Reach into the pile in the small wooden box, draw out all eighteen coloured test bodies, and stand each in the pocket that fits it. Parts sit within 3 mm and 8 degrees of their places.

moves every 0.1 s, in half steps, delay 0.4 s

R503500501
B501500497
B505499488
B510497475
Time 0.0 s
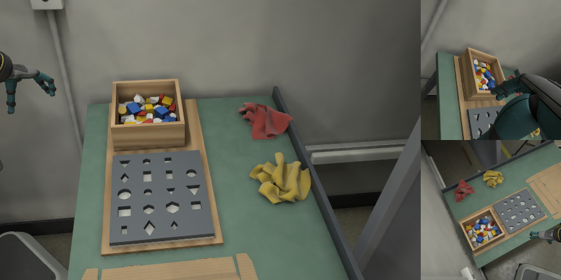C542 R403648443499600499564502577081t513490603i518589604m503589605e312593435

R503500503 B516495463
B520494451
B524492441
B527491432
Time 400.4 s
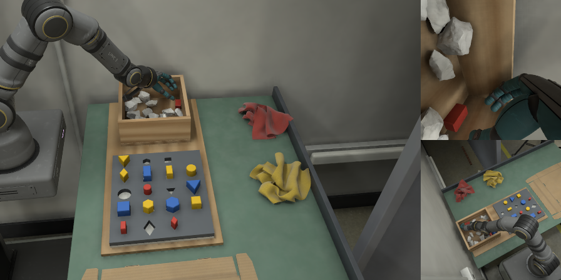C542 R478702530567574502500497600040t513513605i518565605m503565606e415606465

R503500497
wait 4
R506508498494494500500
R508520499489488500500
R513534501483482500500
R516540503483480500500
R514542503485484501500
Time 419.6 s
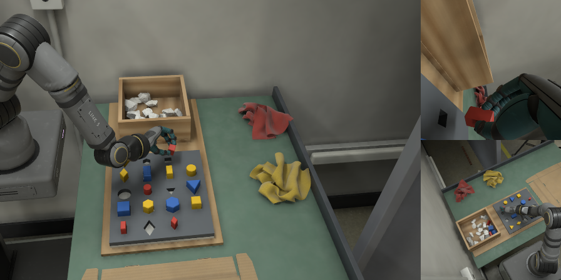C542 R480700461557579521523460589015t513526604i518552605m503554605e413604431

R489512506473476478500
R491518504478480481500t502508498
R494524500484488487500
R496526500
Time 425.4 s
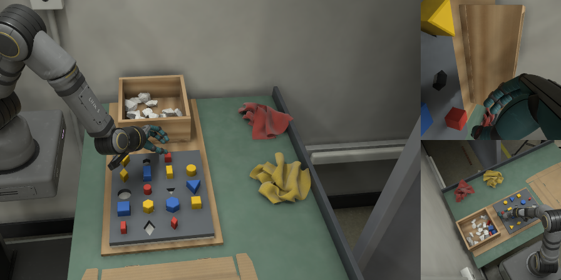C542 R476700467571569514486494599029t513519604i518560605m503561605e409600436

R473478583500452500500
R476490573498452505500
R480500565495454510500
R482506554490456514500
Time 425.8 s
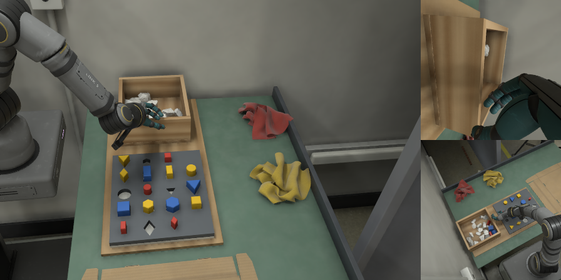C542 R472689480568568528466495594029t513519604i518560605m503561605e402596441

R485510544487458518500
R487512533484460519500
R490516525482460522500
R492516518479462523500
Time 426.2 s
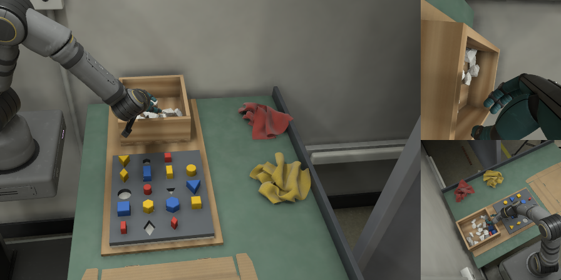C542 R468687493558569544443495582029t513519604i518560605m503561605e405597443

R493518511475464524500
R496518506472468523500
R497518503470470522500
R497518499470470522500
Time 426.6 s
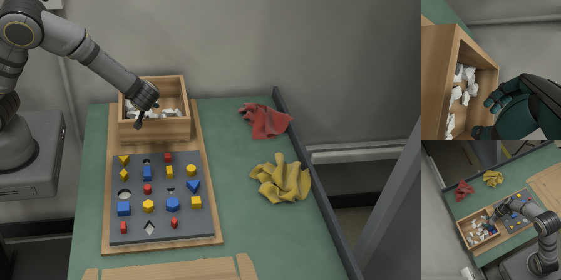C542 R465689499540577549427494568029t513519604i518560605m503561605e411600445

R499518496468470523500
R499518492465472522500
R499518492465474520500
R498520490464474518500
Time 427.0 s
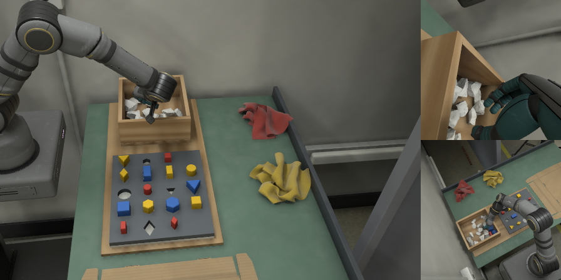C542 R463692500521587544417493555029t513519604i518560605m503561605e418605449

R498520488462474519500e527542550
R498522490461474517500
R498522490461476517500e518546564
R500520494466480513500
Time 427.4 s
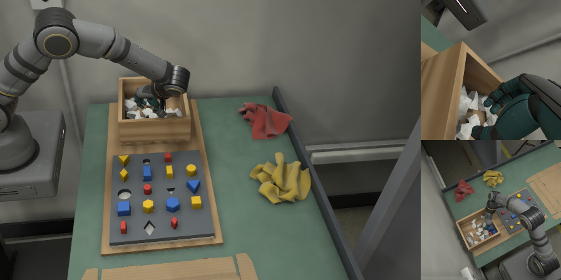C542 R462695499505595530410491543029t513519604i518560605m503561605e423611454

R500514494472484511500e506538555
R500508496481488507500
hold
hold
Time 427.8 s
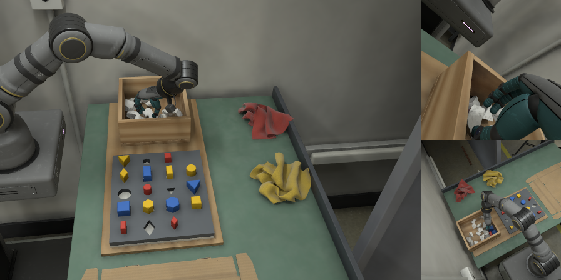C542 R462699497493599510406490532029t513519604i518560605m503561605e428618462

R499500498
hold
hold
R497508499499500498500
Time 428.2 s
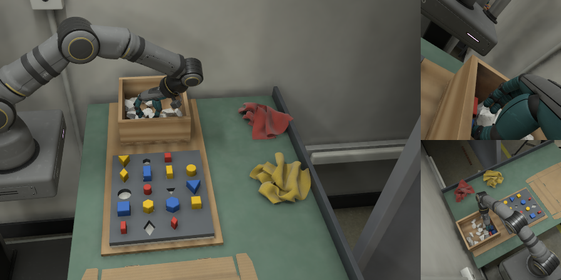C542 R462700496488599497404489526029t513519604i518560605m503561605e429623469

R495518498497500497500e494500513
R494530496496500495500
R496536495494500496500e494508528
R499536496
R499534496e497516525
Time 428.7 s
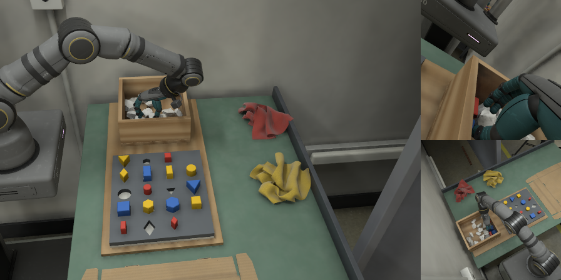C542 R461701496488599496404489525029t513519604i518560605m503561605e428623469

R499530498
R497522499
R497514499
hold
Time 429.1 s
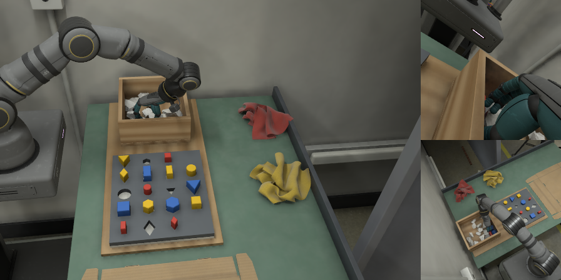C542 R461706495489599494404491526029t513519604i518560605m503561605e428624472

R499502498
hold
Rt500499500
hold
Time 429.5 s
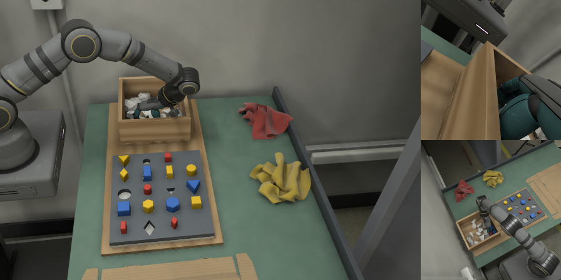C542 R461710495490599493404492526029t513519604i518560605m503561605e428626474

hold
R501500497501500504500t499499501
R501502497502502506500
R500502496504502509500
R500504496504502509500
Rt500498500
hold
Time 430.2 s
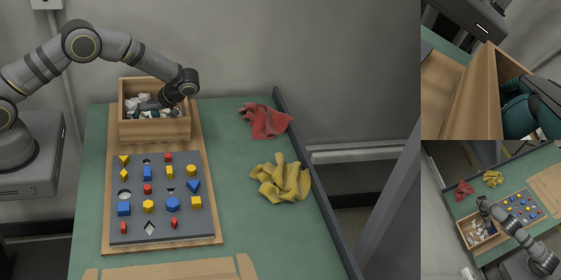C542 R460710495489599494404491526029t513519604i518560605m503560605e428626474

R499506498
hold
R499506498499500503500
hold
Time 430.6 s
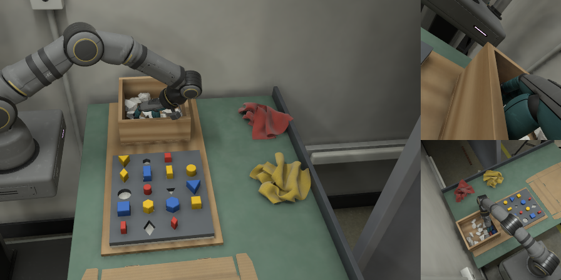C542 R460710495485599495404487526029t512519605i518560605m503560605e429628474

Rt501497500
hold
Rt502497501
hold
R499502496
R496500495t502497501
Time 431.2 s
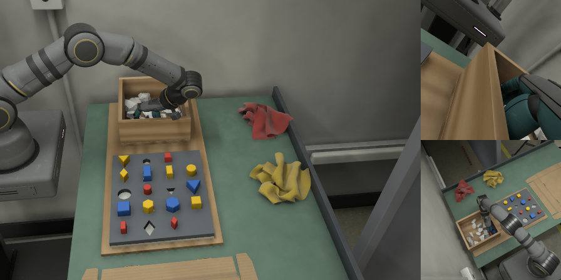C542 R460710495485599495404487526030t512518604i518560605m503560605e430628474

hold
hold
R499504496t503498500
R500506496t503499500
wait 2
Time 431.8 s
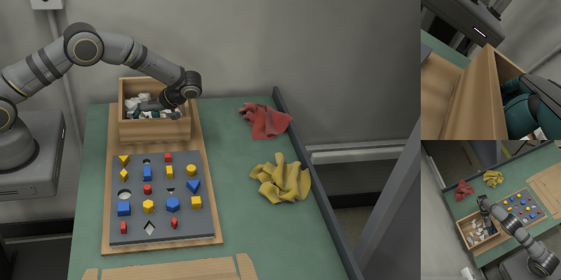C542 R460710495485599495404486526031t512517605i518560605m503560605e429628474

hold
hold
R499506498t502499500
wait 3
R501506497t502500501
hold
hold
R499508496
Rt501498500
hold
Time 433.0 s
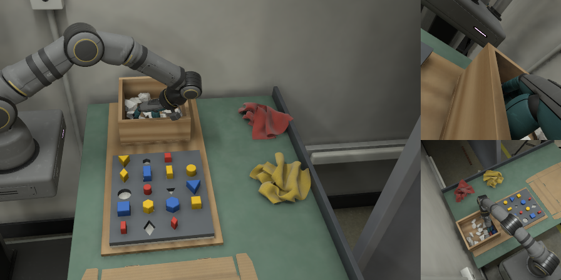C542 R460710494485599495404486526030t513518604i518560605m503560605e429628474

hold
R499506496500500500500
R497506497499500496500t501498501
R497506497498500494500
R497504499498500494500
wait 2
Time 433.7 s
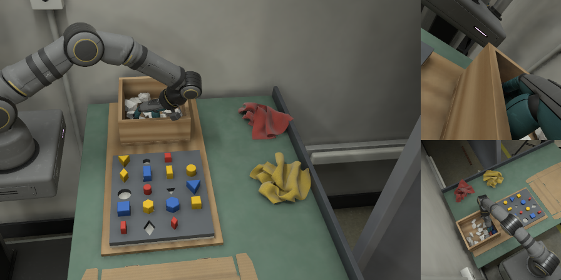C542 R460710494485599495404487526030t513518604i518560605m503560605e429628474

hold
hold
Rt500506500i500496500m500495500
hold
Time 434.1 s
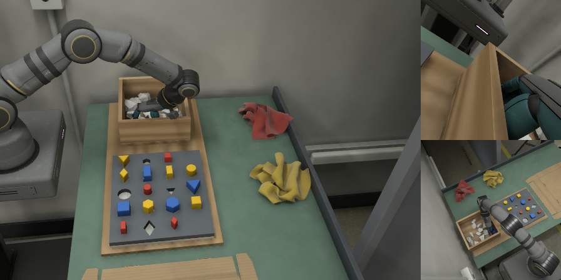C542 R460710494488599494404490526030t513518605i518560605m503560605e428626474

Rt500506499
Rt500507499i500496500m500501500
Rt500502499
Ri500500501m500499500
Rt500505499i500499500m500497500
Rt501510498i500496499m500496499
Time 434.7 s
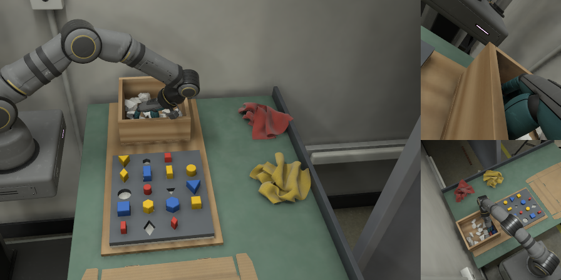C542 R460710494489599494404491526025t513520605i518557605m503558605e428626474

R499504498t501512498i500494498
Rm500496499
hold
R499502498
R500498500
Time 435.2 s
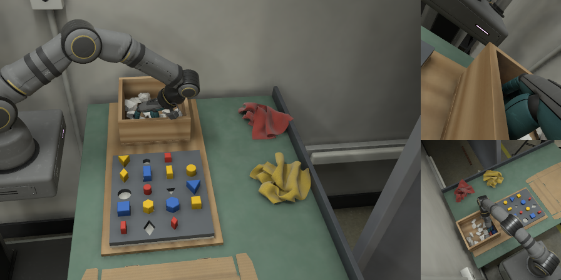C542 R460710494488599494404490526023t513521604i518556605m503558606e428626474

R500492500
R501486502
R503478503
R504472505
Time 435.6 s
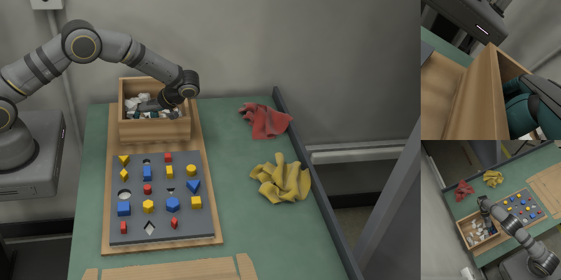C542 R460710494488599494404490526022t513522605i518556605m503557605e428626474

R502472506t500506499i499496499m500497499
R502474506
R501482504
Rt500507498
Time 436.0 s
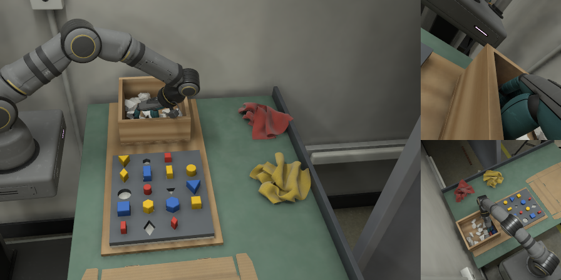C542 R460709495488599494404490526021t513523605i518556605m503558606e428625474

hold
hold
hold
hold
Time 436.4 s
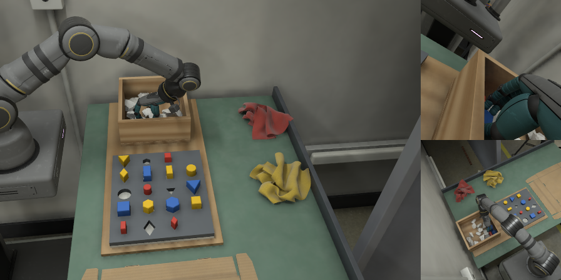C542 R460705496488599494404490526022t513522605i517556605m503558606e427624474

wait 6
Rt499506499
hold
hold
hold
hold
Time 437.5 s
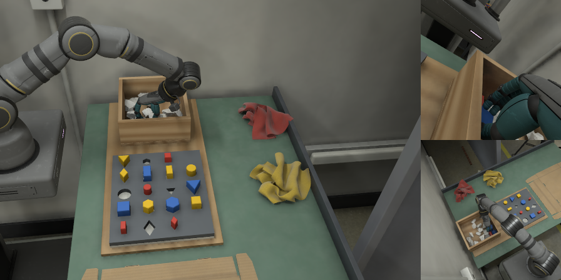C542 R461704496488599494404490526022t513522604i517556605m503557606e427624474

hold
hold
hold
hold
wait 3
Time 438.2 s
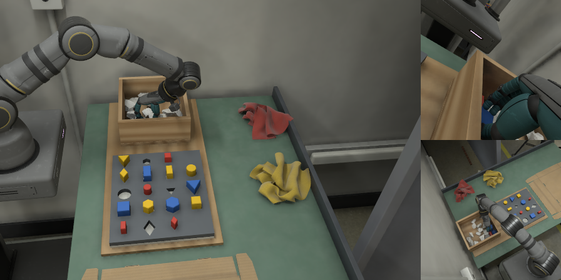C542 R461704496488599494404490526022t512522605i517556605m503557606e427624474

hold
R502488499
R503476501500502500500
R504448500498510501500
R508426499496520501500
R511408496496532501500
R514404492494540502500
R520416490494544502500
R524432489493546505500
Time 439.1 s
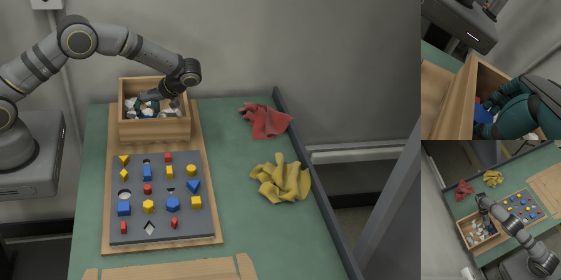C542 R461700496488599494405490529022t512522605i517556605m503557606e426623474

R525448486493546505500
R524458485493546505500
R524466485495548504500
R525472482495548504500
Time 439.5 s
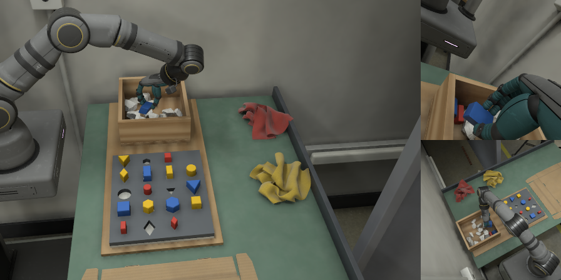C542 R463686495486599494413491548022t512522605i517556605m503557606e424617470

R525478482498548505500
R525482480498548505500
R525488480498548505500
R525492482497548503500
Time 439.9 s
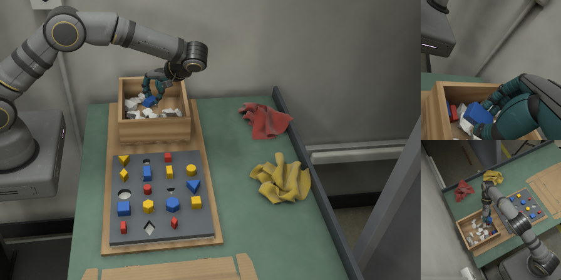C542 R467680493482598494428491568022t512522605i517556605m503557606e423615467

R529494481497548503500
R529496481497550503500
R529498481500548504500
R525500480499548503500
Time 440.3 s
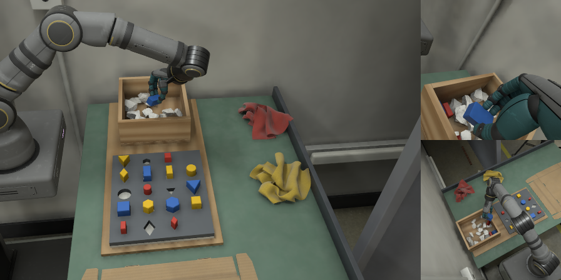C542 R470677491478598498447490585022t512522605i517556605m503557606e423613464

R524502478501548502500
R522504479501548502500
R522508479501548502500
R522510479501548502500
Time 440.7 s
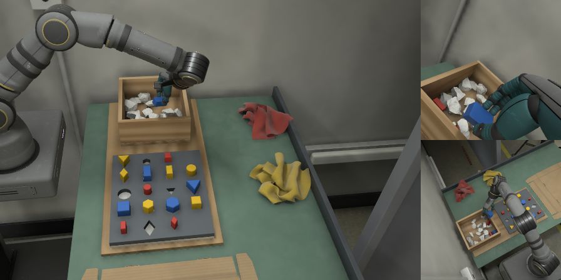C542 R474677488476597501468491594022t512522605i517556605m503557606e422611462

R520514480500548500500
R518516480500546500500
R513512484500534500500
hold
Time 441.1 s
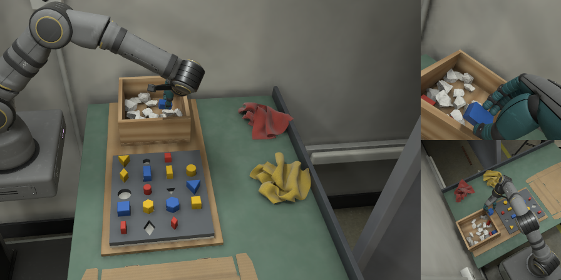C542 R478678485476597508497491599022t512522605i517556605m503557606e420609460

Rt501506499m500496498
hold
hold
R508504493499514498500
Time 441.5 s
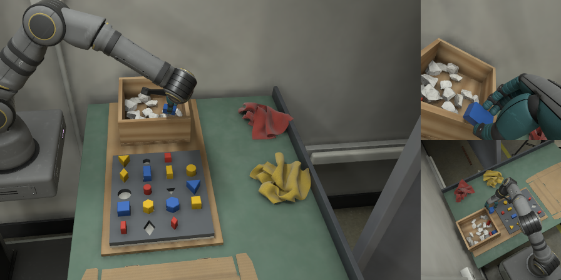C542 R480680483478597514519491598022t512522605i517556605m503557606e418606459

R512510487499528498500
R516514479499540498500
R515516477499544498500
R517516477499546498500
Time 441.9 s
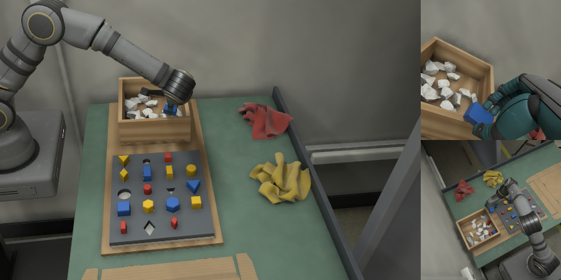C542 R481680483479597514521490597022t513522605i517556605m503557605e418606459

R516518479499548498500
R516522481499548496500
R516526481499550496500
R516526479499548496500
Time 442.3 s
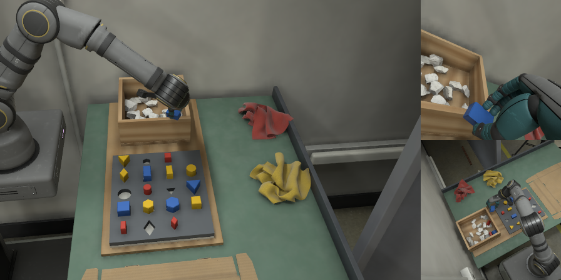C542 R483682481482597517537491592022t513522605i517556605m503557605e416604458

R516526479497548497500
R516524479497548497500
R514524480496548495500
R516524479496548495500
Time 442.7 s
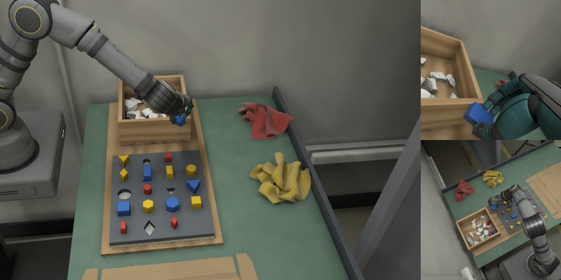C542 R486685478488597520559490580022t513522605i517556605m503557605e412602458

R516526479494548496500
R516526479494550496500
R516526479494550496500
R514526480494548496500m501498500
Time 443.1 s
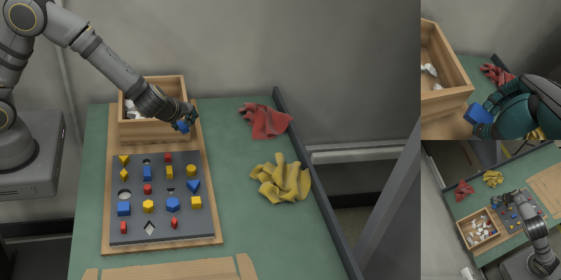C542 R489690475497598521579490560022t513522605i517556605m503557605e410601458

R514526480493548498500t499508498i500495499
R513526478493546498500t499509497m501497499
R513528478493546498500t499506499i500496499m500497499
R510532481493540498500t501507498
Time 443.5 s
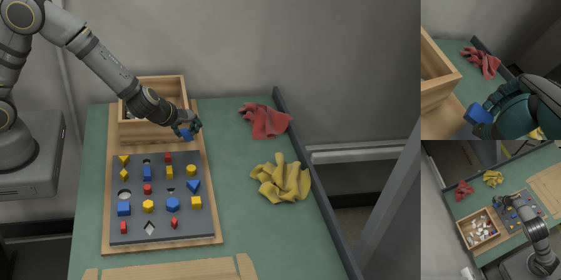C542 R491694471504598518592489538022t513522605i517556605m503557605e408600458

R507538485496532500500t501504499i500499500m500498500
R505538490496520500500t501497501i500502501m500500501
R504534494t500499502i500499501m500497501
R503522497i500498501m500496501
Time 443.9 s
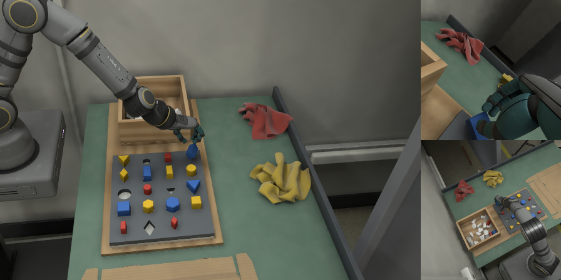C542 R494698468509599514598489514012t512528603i517552604m504554604e408600461

Rt500502501i500496500m500495500
Rt500505500i500495500m500495500
Rt500505500i500495500m500495500
R500500500t500505500i500495500m500495500
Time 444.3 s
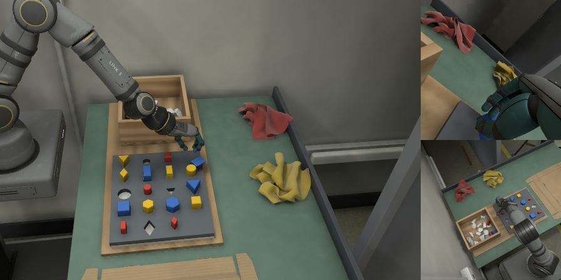C542 R494704467510599510599489503012t513528604i517552605m504553605e410603467

Rt500505500i500495500m500495500
R500500500500502500500t500503500m500498500
R506500500497506503500t500497500i501502500m500504500
R515498499492512507500t500488500i501514501m500511500
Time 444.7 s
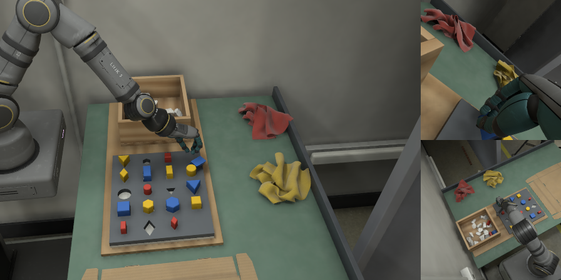C542 R494705467511599510599489503002t513532605i517547605m504547606e411605468

R525498499485520512500t500482500i500516500m500515500
R535496495478528517500i500515500
R540494493477534519500m500510500
R544490492475536520500i500504499
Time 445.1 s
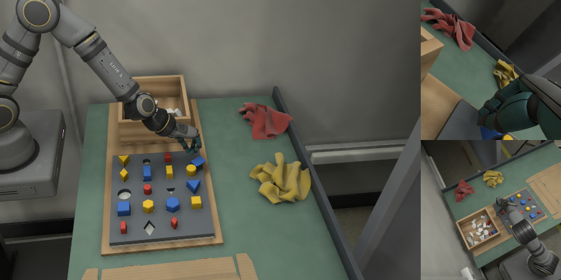C542 R495705467510599509599490502000t513533605i518545606m504546605e411605469

R544488492476536522500
R541490495477536524500
R535492495478536526500i500501500
R528496496480536527500
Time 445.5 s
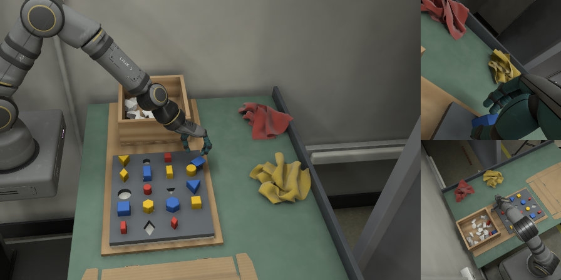C542 R500705466502600498599498488031t513517605i518561606m504560605e414605466

R521500492481536529500
R514502492482534530500
R508506493482534530500
R503508492482532530500
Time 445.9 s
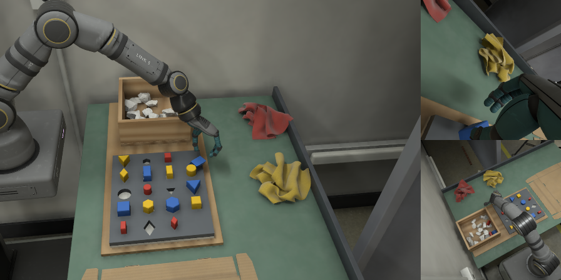C542 R506703464488598486595507469034t513516605i518562605m504563605e420610464

R501510491482532532500
R499510492482532532500
R495510493485528529500
R493508494488524524500
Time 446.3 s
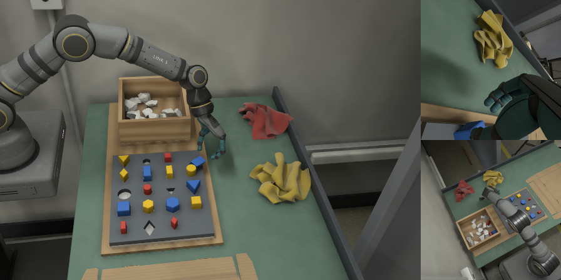C542 R507704463470593481585517451034t513516605i518563605m504563605e428619466

hold
hold
hold
hold
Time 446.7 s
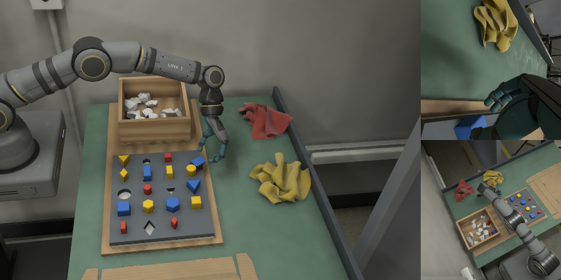C542 R507705462454586479574524437034t513516605i518563605m504563605e435634467

R499500498
hold
R499500498
R496506500
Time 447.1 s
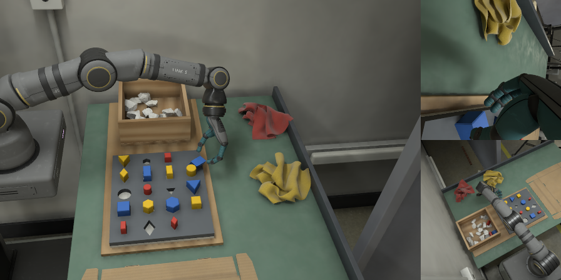C542 R506705462447582480568527432034t513516605i518563605m504563605e437641467

R491514499
R486520497
R485522495
R487520494
R492518495501498502500
R495514498
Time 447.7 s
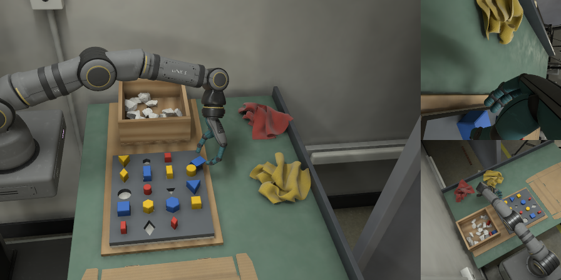C542 R505706462447582479568527432034t513516605i518563605m504563605e437641467

hold
R499502498500500500500
hold
hold
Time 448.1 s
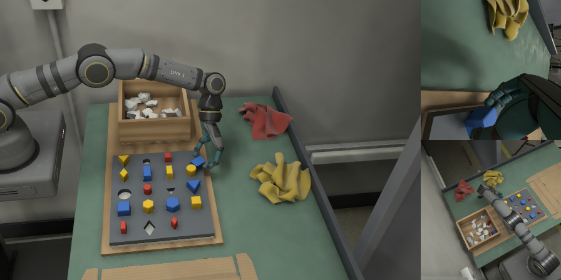C542 R503710461447582479568527432034t513516605i518563605m504563605e436638468

hold
Rt500502500i500498500m500497500
R500498500t500506499m500498500
Rt500502500m500498500
R500496500i500499500
Rt500499500
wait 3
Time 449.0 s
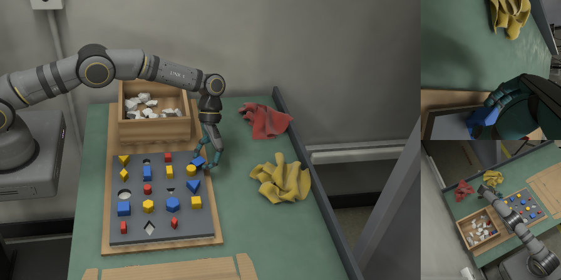C542 R503710461447582479568527432029t513520605i518561605m504561605e436639468

Rt500505500i500495500m500495500
hold
Rt500505500i500495500m500495500
Rt500500499i500495500m500499500
Rt500503499i500498499m500498499
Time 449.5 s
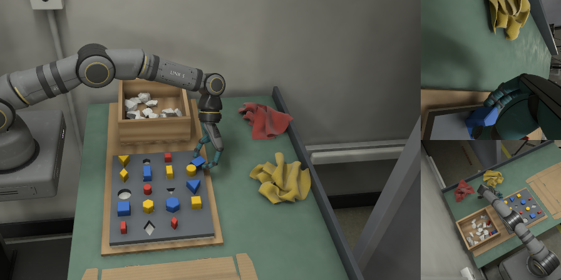C542 R503710461447582479568527432029t512519605i518560605m504560605e436638468

Rt501509498i500496499m500497499
Rt501515496i499494498m500496498
Rt501515496i499493498m500496498
Rm500495498
